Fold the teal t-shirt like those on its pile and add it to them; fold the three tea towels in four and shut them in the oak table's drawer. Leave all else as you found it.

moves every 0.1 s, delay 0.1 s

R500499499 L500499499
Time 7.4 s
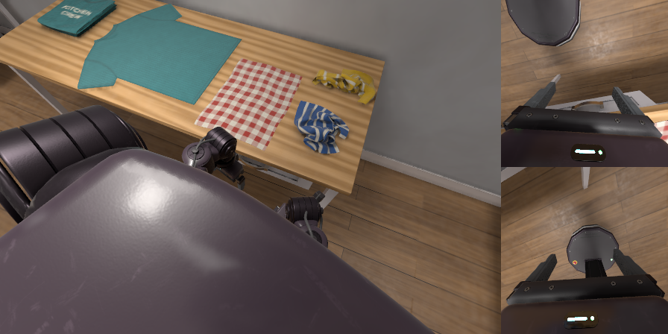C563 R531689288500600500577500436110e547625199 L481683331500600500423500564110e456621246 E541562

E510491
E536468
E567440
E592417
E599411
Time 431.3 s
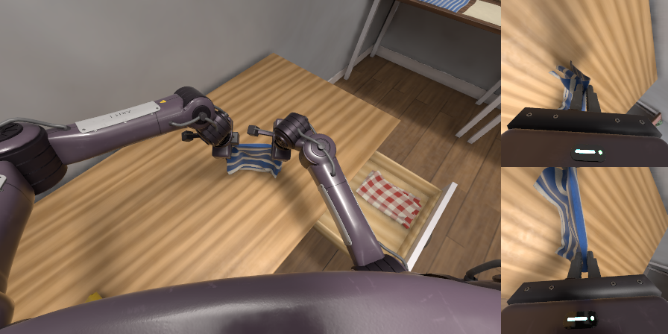C558 R520653363491588546507454589010e566624258 L483653364508589546503454589007e419572295 E494557

B506483436
B506481431
B507480427
B507480425
B507480424
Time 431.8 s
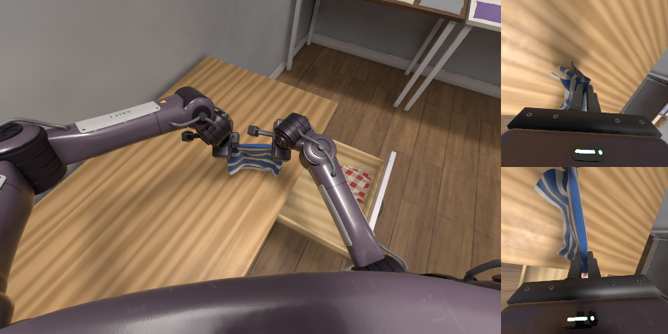C558 R519653363491588546507454589010e563624258 L483653364507589546503454589007e416572293 E494557

B507479425
B506480429
B506482434
B506484439
B505486447
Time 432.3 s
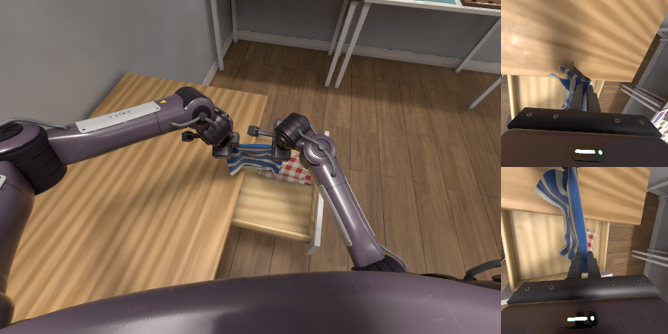C558 R519653363490588546507454589010e564624257 L482653364507589546504454589007e418572295 E494557

B504488457
B503491467
B503494477
B501497488
hold
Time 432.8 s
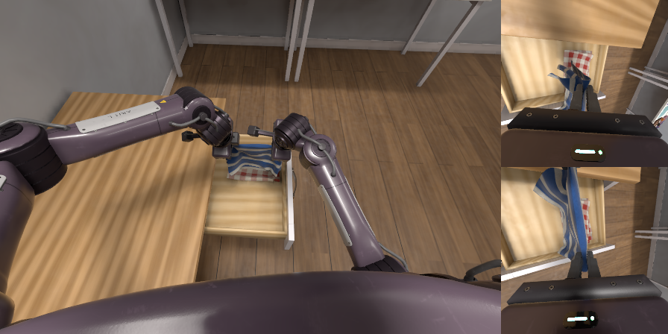C558 R519653363490588546507454589010e562624258 L482653364507589546504454589007e415572293 E494557

hold
hold
hold
hold
hold
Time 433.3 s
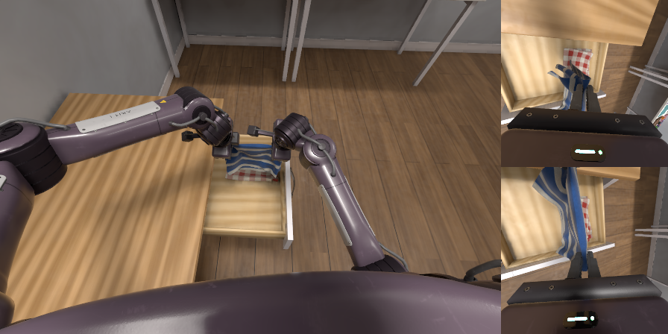C558 R519653363491588546507454589010e563624259 L483653364507589546503454589007e416572293 E494557

hold
hold
hold
hold
hold
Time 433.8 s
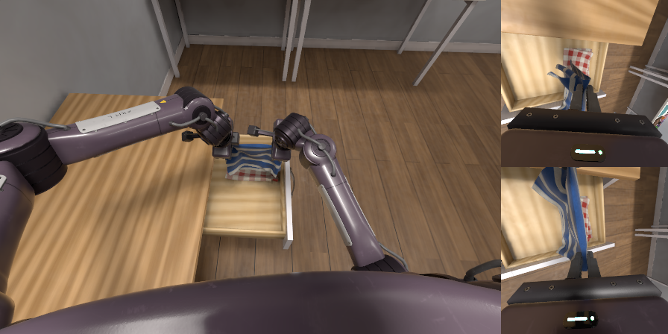C558 R519653363490588546507454589010e563624259 L483653364507589546503454589007e416572293 E494557

hold
hold
hold
hold
R500501499 L500501499
R500507499e499507503 L500507499e502508501
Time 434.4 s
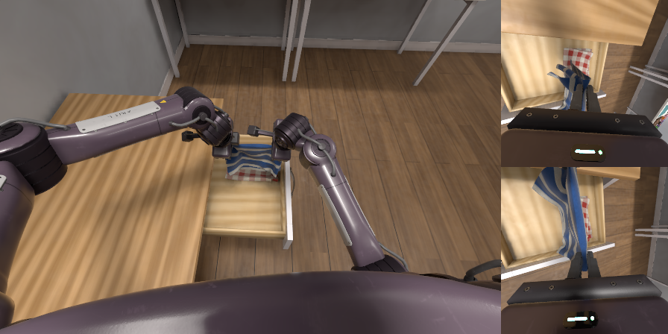C558 R519653363490588546507454589010e563624259 L483653364507589546503454589007e416573293 E494557

R500514499e498516503 L500515498e502517501
R500521499e499520503 L500521499e502522500
R500525499e502519502 L500524499e502523500
R500523499e501519502 L500522499e502521500
R500520499e500519502 L500520498e502520501
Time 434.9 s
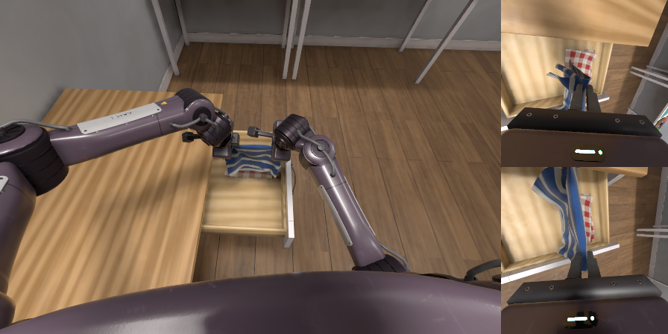C558 R519655363491588546507454589010e564625258 L483655364507589546504454589007e416574292 E494557

R500518498e499519503 L500518498e502520501
R500517498e498519503 L500518498e502520501
R500517499e498519503 L500518499e502520501
R500518499e498519503 L500518499e502520501
R500519499e499519503 L500518499e501520501
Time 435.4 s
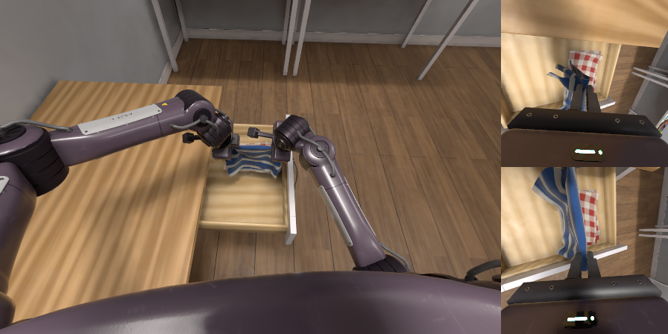C558 R519655363490588546507454589010e564625259 L483655364507589546503454589007e416574293 E494557

R500515499e497520503 L500515499e501518501
R500508499e496516503 L500508499e501513501
R500502499
hold
hold
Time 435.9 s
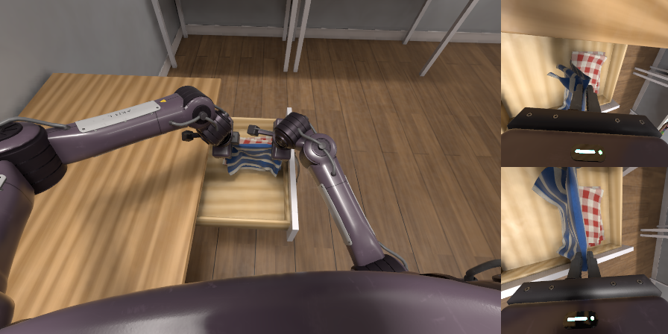C558 R519653363490588546507454589010e563624259 L483652364507589546503454589007e416572293 E494557

hold
hold
hold
hold
R499499497 L498499496
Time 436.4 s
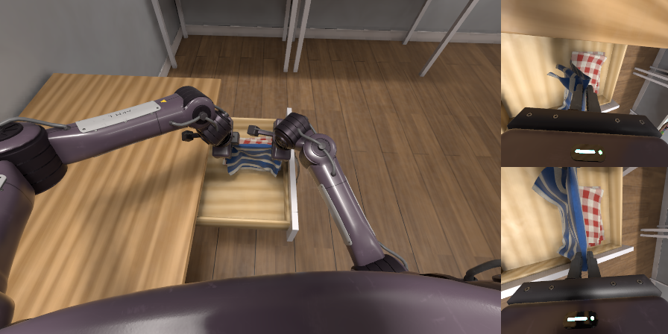C558 R519653363490588546507454589010e563624259 L483653364507589546503454589007e416572293 E494557

R497499494 L497500493
R495500488499500501500 L494500489499500500500
R492500484498499501500 L492500484498499501500
R491500481 L491501481498499501500
R491501479498499501500 L491502479498499501500
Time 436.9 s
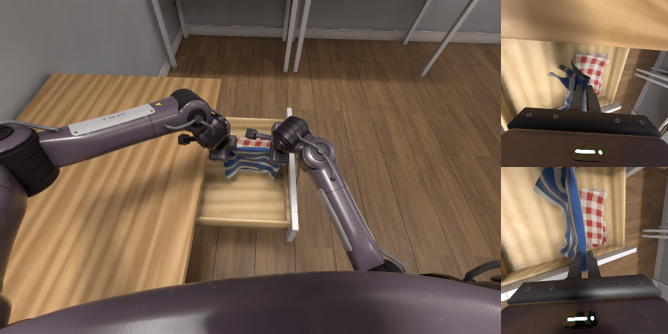C558 R517653359489589545507456589010e562625256 L480653360506589544503455589007e413572291 E494557

R492503478498499501500 L492503478498499501500
R494503478498499501500 L494503477498500501500
R497503477497499501500 L496504477497500501500
R498504476497499501500 L498504476497499501500
R498505474497500502500 L498505475497499502500
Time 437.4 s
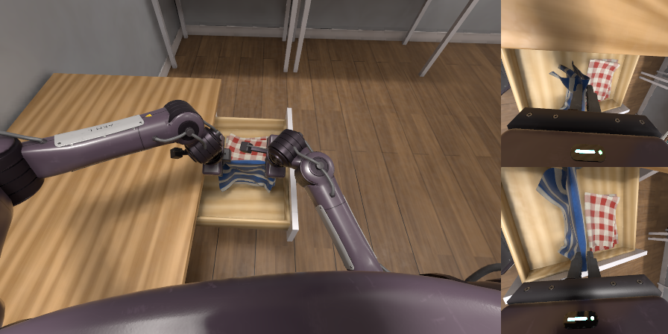C558 R513655346487590540506460591010e562626246 L477655347505591540503460591007e407574288 E494557

R499507473497500502500 L499507473497500502500
R499509477497499501500 L499509476497500502500
R499511482497499501500 L500510482496500502500e503502501
R499514491496499502500 L501514491495500502500e507502504
R500517498495499502500 L500517499495500502500
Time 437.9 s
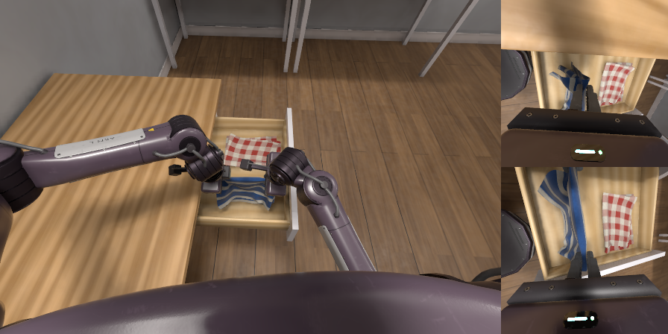C558 R513660334484592535506466594010e561627237 L476660336501594534503466594007e408577288 E494557

R501520504494500502500 L500520503495500502500
R501521507495500501500 L501521505495499501500
R501520508495499501500 L501521508495499502500
R501519510495499502500 L501519511495500502500
R501518512495499502500 L501517512495500502500
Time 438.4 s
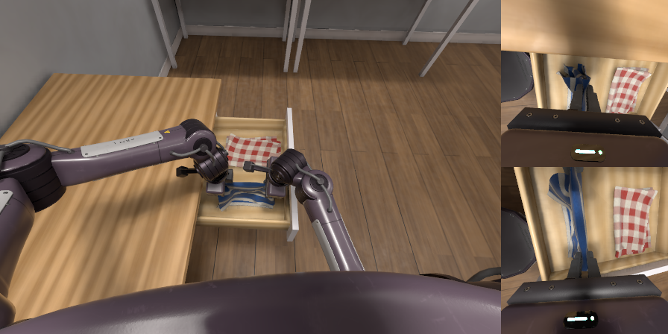C558 R513672338480595525506476597010e553626241 L477672339498597524503476597007e416580290 E494557

R501517513495499501500 L500517513495500502500
R500516514495500501500 L501517513495500502500
R501517514495500501500 L501516513495500501500
R501517513495499501500 L501516513495500501500
R501516513495499501500 L500517513495500501500
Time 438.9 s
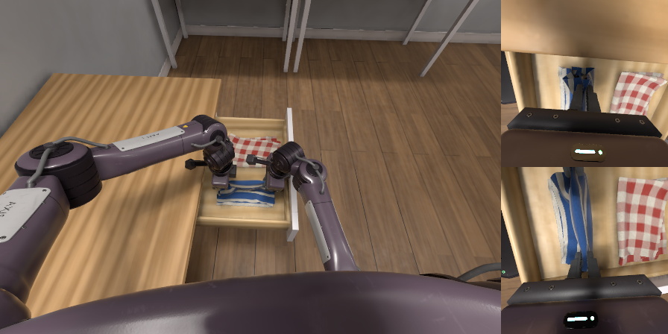C558 R513682346478596514505487599010e548625253 L477682347495599514504486599007e430583293 E494557

R501516513495500501500 L501517513495500501500
R501516513496500502500 L501516513496499502500
R501514512497499501500 L501514512497499502500
R501511510 L500513508498500501500
R501507507500500500500 L498512502499500500500
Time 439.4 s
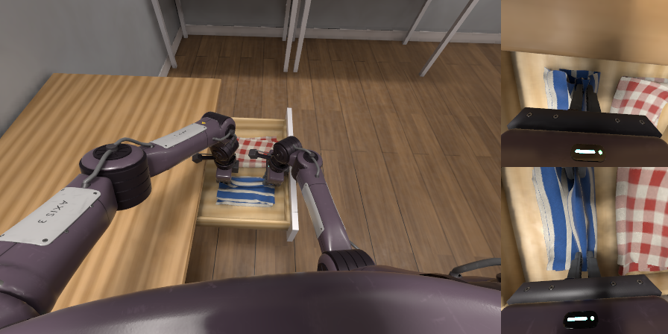C558 R513691353476597506504495600010e547621265 L477692354492600505504495600007e455586293 E494557

R500504503 L497504502
R500501501500500500500e499496505 L498496502e521499494
Re499494504 Le514498495
L497500493e497499498
Le489503501
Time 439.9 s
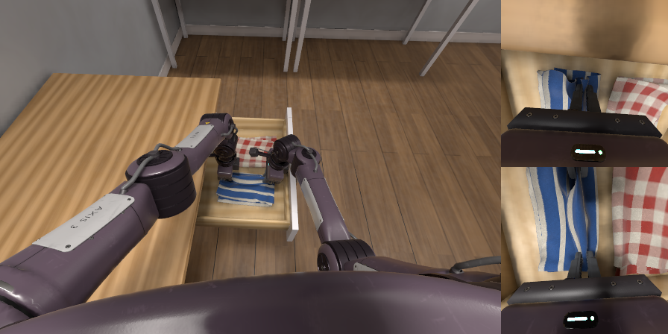C558 R513693355475597506504495600010e547621267 L477693356493600505504496600007e465585291 E494557

L497497499501500500500e494501500
Le499501499
Le500501499
L500498496e500500499
Le499500499
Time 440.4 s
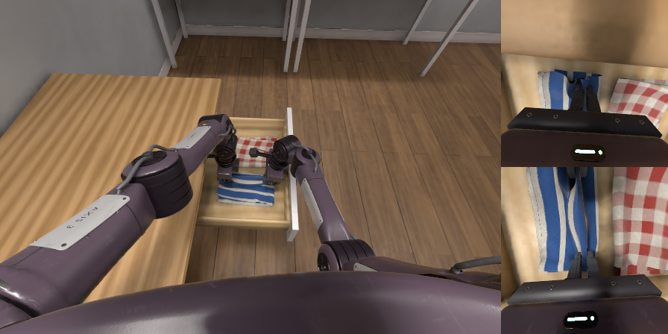C558 R514693355476597506504495600010e547621267 L477693357492600505504495600007e463586291 E494557

hold
hold
R499497498501500500500 L501491504503500499500e484500504
R499494497 L499490498e466500509
R499490495502500499500 L495491487e455498508
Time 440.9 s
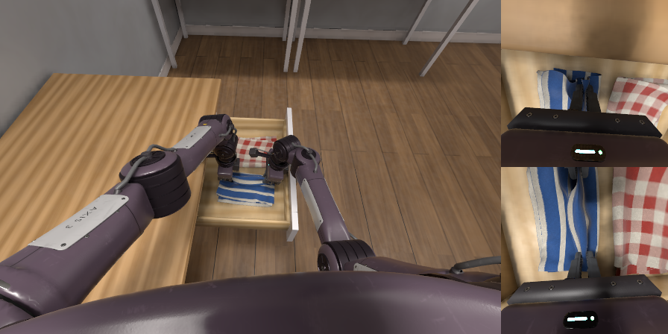C558 R513693354476597506504494600010e547621265 L478692358493599508504492600007e455586293 E494557

R499486494504501499500 L496489485502500499500e457498507
R499483492505501499500 L499482489504500499500
R499480491505501499500 L501479488505501498500
R500479490505501499500 L501477489505501498500
R499479490505500499500 L500478489505501498500
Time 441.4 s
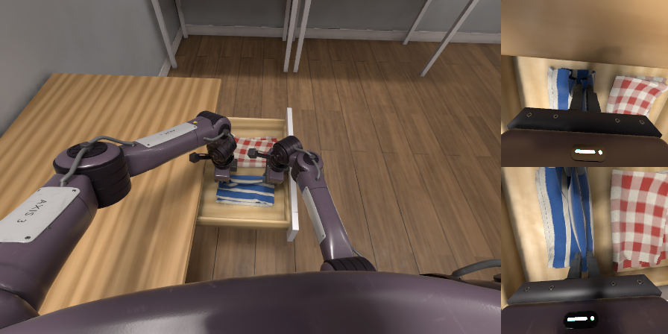C558 R513684351477596515505486599010e548624256 L476684352494599514504486599007e431583294 E494557

R499479490505500498500 L500478489505500498500
R499479490505501498500 L500478489505500498500
R500478489505501499500 L500477489505501498500
R500477489505501499500 L500477489505500499500
R500477489505501498500 L500477489505500499500
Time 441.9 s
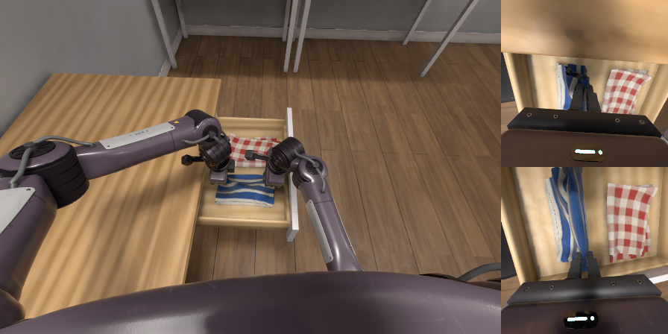C558 R513672346480595524506476597010e552626247 L476671346498597524504476597007e417580291 E494557

R500478489505500498500 L500478488505501498500
R500480488504500498500 L499479488505500498500
R499482486504501498500 L499481487505500499500
R499485484504501498500 L500485484504500499500
R500488482503500499500 L500488482503500499500
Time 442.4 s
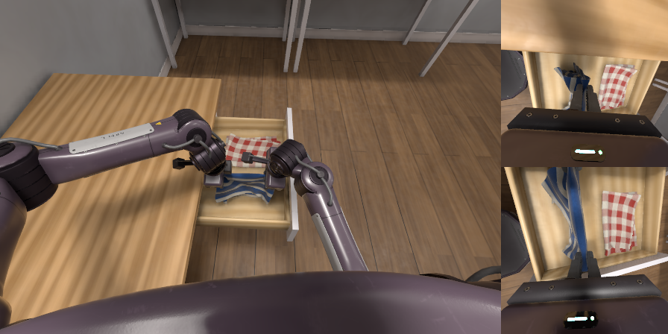C558 R513661339484593533506467594010e560627241 L476660340500594533503467594007e408577287 E494557

R500490479503500499500 L499490479502501499500
R499492477 L499492476502501498500e489497493
R499498478501500499500 L499498477501500499500
R499505480 L499505481
R500513487498500501500 L500514488498500501500
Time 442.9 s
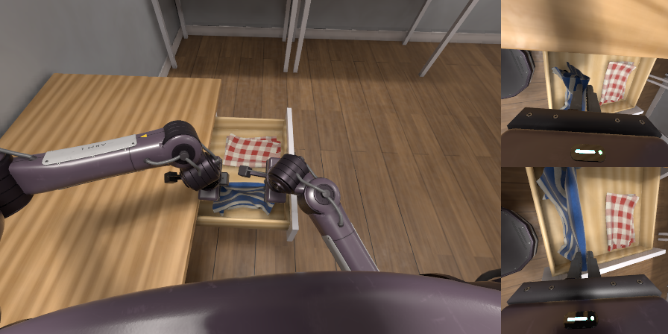C558 R512658328486592537506463593010e571625235 L476657329503593537503463593007e403577284 E494557

R500520495496500502500 L501520494497500501500
R500522502496499502500 L500522501496500502500
R500521507496499502500 L500521507495500502500
R500520511495499503500 L501520510495500502500
R501518513495499502500 L501518512495499502500
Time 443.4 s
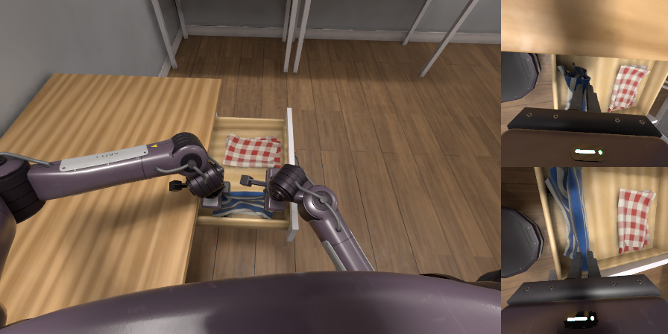C558 R512667327483594531506470595010e565626233 L476667328500595531503469595007e407581285 E494557

R501517513496499502500 L501516514496499502500
R502516514496500501500 L501515515496500502500
R501515515496500501500 L501515515496500502500
R501514516497499501500 L501515516497500502500
R501514517497499502500 L501514516497500502500
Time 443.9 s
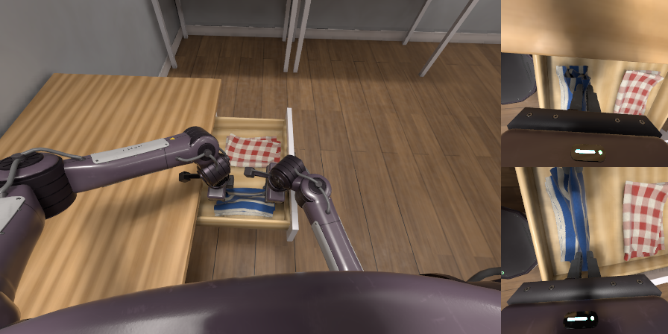C558 R513678337479595522506479598010e554626242 L476678337496598521504479598007e418584289 E494557

R501513517497500502500 L501513516497500501500
R501513516498500501500 L501513516498500501500
R501514517498500501500 L501514517498500501500
R501513517498500501500 L501514517498500501500
R501512517498500501500 L501513517498499501500
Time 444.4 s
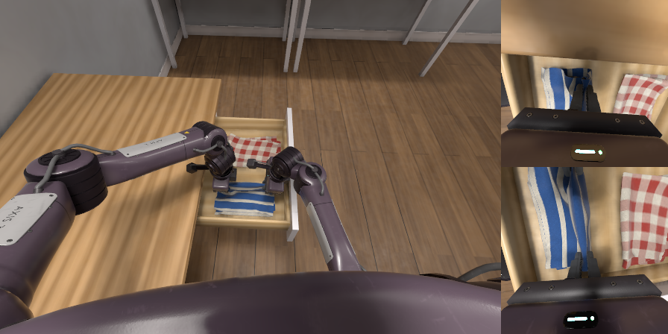C558 R513687346477596516505485599010e551625254 L476686347493599516504485599007e431586292 E494557

R502511516498500501500 L500510516498499501500
R501509515 L500508514
R500506510499499500500 L500506510499500500500
R500503505 L500503506
R500500502
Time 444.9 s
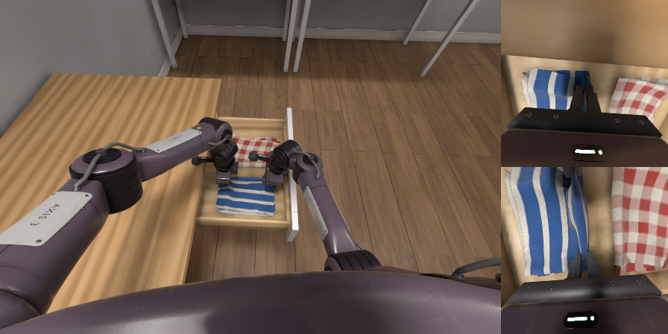C558 R513692354475596513505488599010e550623262 L476692354492599512503488599007e443587293 E494557

hold
R500499499
hold
L500499499
R501500503 L501501503501500500500
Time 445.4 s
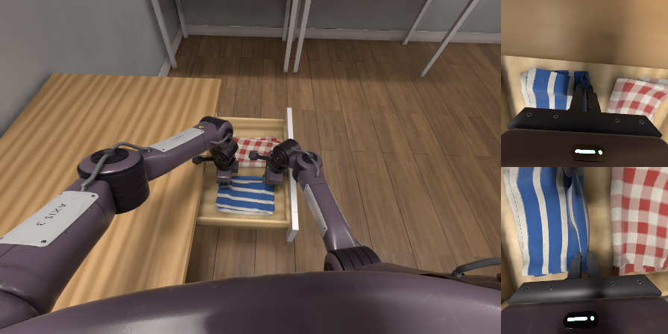C558 R513692355475596513505488599010e550622263 L477692355492599512503488599007e445587293 E494557

R501501506501501500508 L501502507502501500505
R501501506 L501502506
R500500503501500499510 L500500502501500500510
R500499501501500499506 L499499500
R500499500500500500505 L499499500500500500518
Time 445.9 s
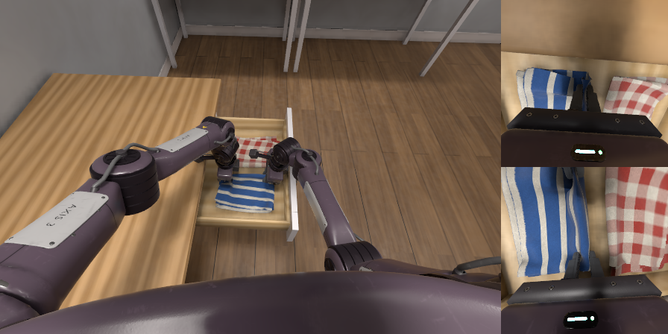C558 R513693357476596514505487599020e551622266 L477693358492599514504486599008e449587293 E494557

L500499499500500500500
R499499500501500500516 L500499498501500500509
hold
L498498499
R500499502 L500498501
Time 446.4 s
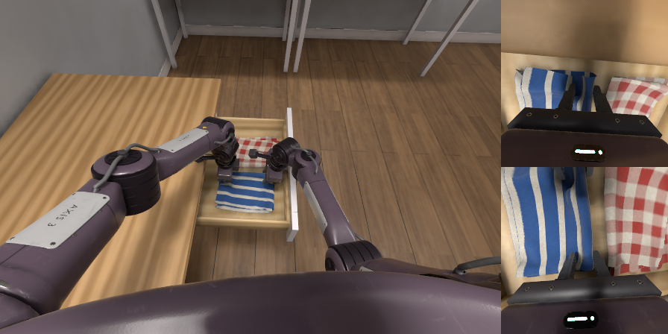C558 R514693358476596515505486599034e551622266 L477693359492599514504486599034e450587293 E494557

R501500506501500500500 L501498505501500500500
R501499509 L500498507502500500500
R500499508502500501500 L500498507
R500499508 L502497510503501500500e526500495
R501499509502500500500 L503496509504501500500e510501497
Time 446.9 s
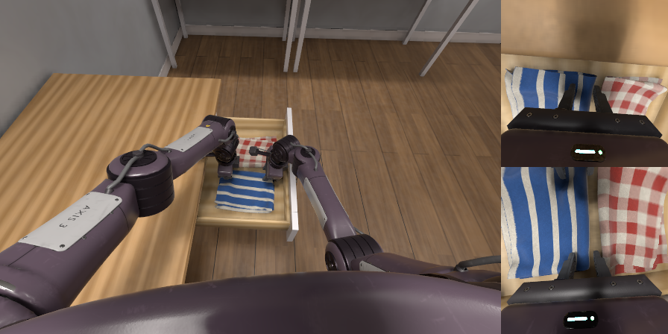C558 R514693362475596516505484599034e551620269 L478693364493598517504484599034e461587291 E494557

R500498510502501500500 L497498506e500501499
R500497511503501500500 L497499506502500500500e498502499
R500492511503500499500 L497492509502499500500e490503501
R500483508502500499500 L498481507502500499500e477503503
R500475505502500499500 L499474502502500499500e468503504
